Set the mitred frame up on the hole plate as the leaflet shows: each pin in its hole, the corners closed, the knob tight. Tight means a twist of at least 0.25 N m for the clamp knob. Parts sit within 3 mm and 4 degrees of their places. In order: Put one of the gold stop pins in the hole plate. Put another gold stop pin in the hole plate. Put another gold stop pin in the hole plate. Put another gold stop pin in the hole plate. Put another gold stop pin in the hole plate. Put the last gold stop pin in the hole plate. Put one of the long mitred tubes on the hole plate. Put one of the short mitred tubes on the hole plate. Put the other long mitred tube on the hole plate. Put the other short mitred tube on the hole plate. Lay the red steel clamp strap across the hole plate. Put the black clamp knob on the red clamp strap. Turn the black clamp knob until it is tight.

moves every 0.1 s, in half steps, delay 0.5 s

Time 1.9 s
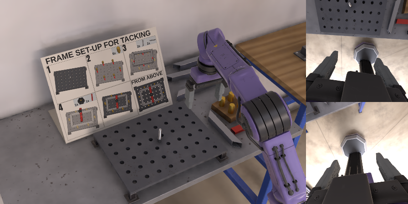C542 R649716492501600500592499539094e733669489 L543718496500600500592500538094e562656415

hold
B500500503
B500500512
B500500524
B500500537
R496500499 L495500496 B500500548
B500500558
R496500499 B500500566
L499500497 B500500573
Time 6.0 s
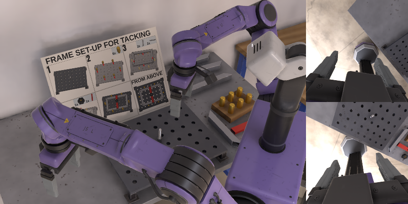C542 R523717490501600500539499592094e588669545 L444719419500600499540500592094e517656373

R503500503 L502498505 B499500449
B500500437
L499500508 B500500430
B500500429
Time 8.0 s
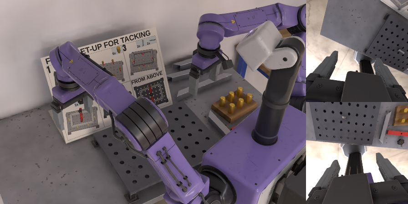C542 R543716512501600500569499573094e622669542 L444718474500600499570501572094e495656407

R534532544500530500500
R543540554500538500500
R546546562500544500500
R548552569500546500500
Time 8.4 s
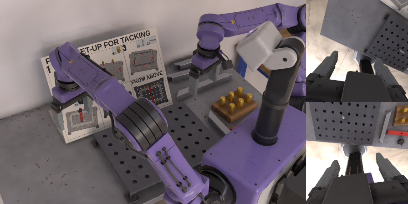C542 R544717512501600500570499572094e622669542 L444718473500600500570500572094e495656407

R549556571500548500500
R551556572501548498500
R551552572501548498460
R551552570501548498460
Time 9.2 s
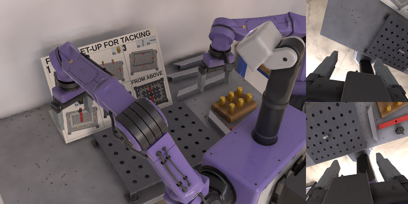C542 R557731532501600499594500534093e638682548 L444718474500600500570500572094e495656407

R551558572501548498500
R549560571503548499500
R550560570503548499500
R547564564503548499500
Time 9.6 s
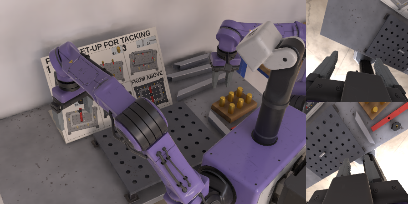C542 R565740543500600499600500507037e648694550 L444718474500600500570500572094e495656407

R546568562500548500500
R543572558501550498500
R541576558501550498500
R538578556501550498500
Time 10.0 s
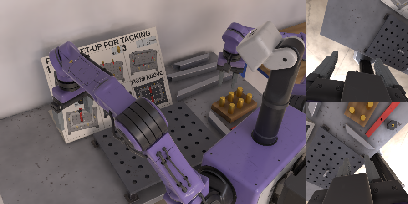C542 R573749555500600499598500480037e656707549 L444718474500600500570500572094e495656407

R536582551501548498500
R530586544502548501500
R525590534502546501500
R516586524502534501500
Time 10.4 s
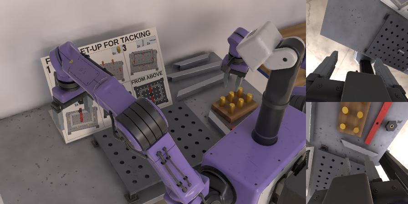C542 R581760565500600499589499454037e662720546 L444718474500600500570500572094e495656407

R512578513501522498500
R506562507
R503544503
R499524502502500501500
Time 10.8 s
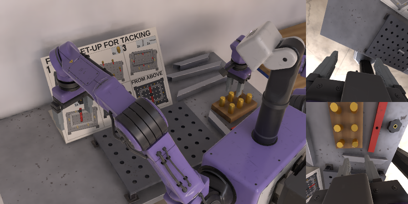C542 R586774573500600499572499431037e664727543 L444718474500600500570500572094e495656407

hold
R500502500
hold
hold
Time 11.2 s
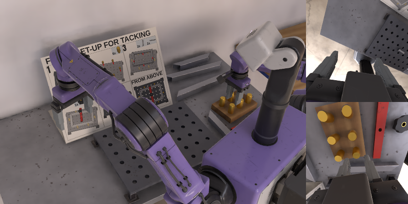C542 R588787576501600499563499422037e665731542 L444718474500600500570500572094e495656407

hold
R499508502
R501520503
R500534504
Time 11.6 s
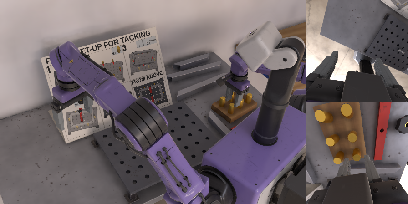C542 R588789576500600499563499422037e665731541 L444718474500600500570500572094e495656407

R501546503
R500550504
R499550502
R501544503
R502534501
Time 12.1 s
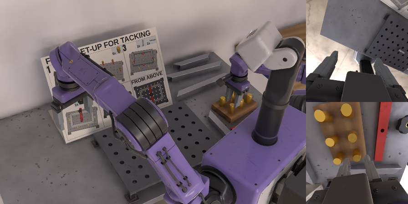C542 R588790576500600500563500422037e665731541 L444718474500600500570500572094e495656407

R502522501
hold
hold
R500500500500500500462
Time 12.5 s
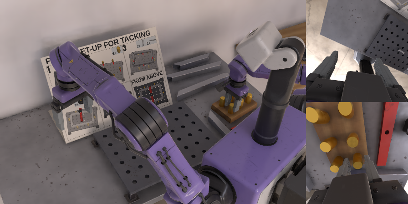C542 R589798577500600499563499422037e665730542 L444718474500600499570500572094e495656407

hold
hold
hold
hold
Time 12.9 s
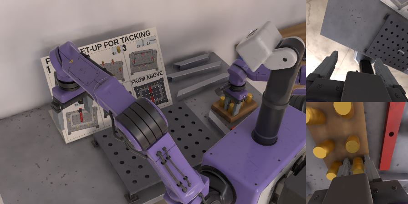C542 R589802577500600499563499422037e664730543 L444718474500600500570500572094e495656407

hold
R498490499
R498480499
R498466499
R499456502
R498440499
R496428499
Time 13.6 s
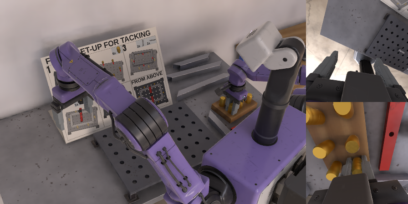C542 R589802577500600499563499422024e664730543 L444718474500600500570500572094e495656407

R487412495
R473404491
R444402484
R418408478
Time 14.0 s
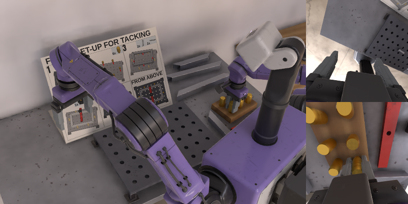C542 R589798577500600499563499422024e665730542 L444718474500600499570500572094e495656407

R396428469
R384450462
R375474458
R369492456
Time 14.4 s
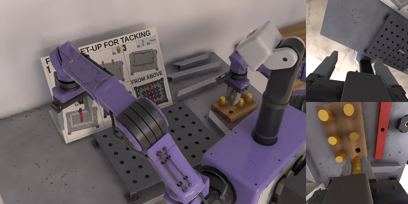C542 R587785576500600499563500422024e665729543 L444718474500600499570501572094e495656407

R366500457
R366504457
R366498457
R366494457
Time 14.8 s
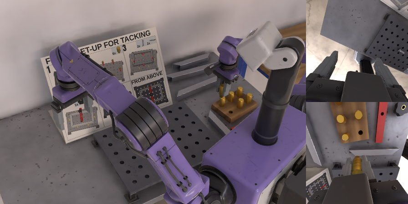C542 R572772572501600500563499422024e653707551 L444718474500600499570501572094e495656407

R368492460
R369496462
R370500465
R370502465
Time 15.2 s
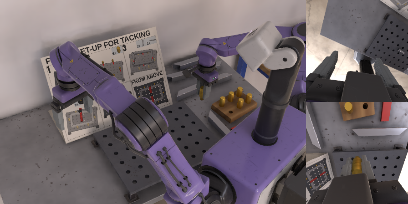C542 R551771566502600500563499422024e631694556 L444718474500600499570501572094e495656407

R368502464
R367502461
R365504461
R368508458
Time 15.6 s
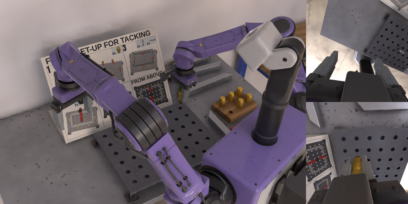C542 R530771559501600499563499422024e610690556 L444718474500600499570501572094e495656407

R378518461
R391530467
R415546476
R438556484
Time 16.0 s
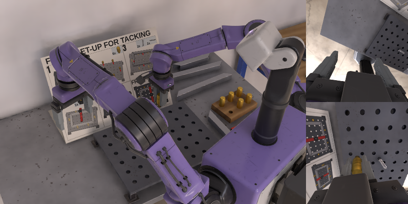C542 R508771553501600499563499422024e589692552 L444718474500600499570501572094e495656407

R463560491
R480556496
R492548499
R496538499
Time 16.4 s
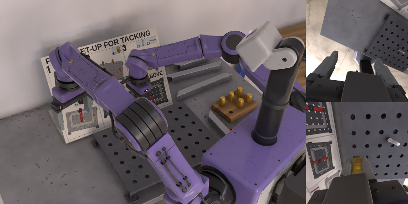C542 R488773547501600499563498422024e569699542 L444718474500600500570500572094e495656407

R500522500
hold
hold
hold
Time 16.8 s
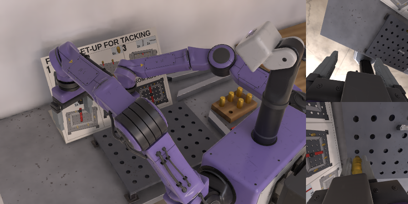C542 R480783544501600499563499422024e561708536 L444718474500600499570500572094e495656407

hold
hold
R503500499
R506502500
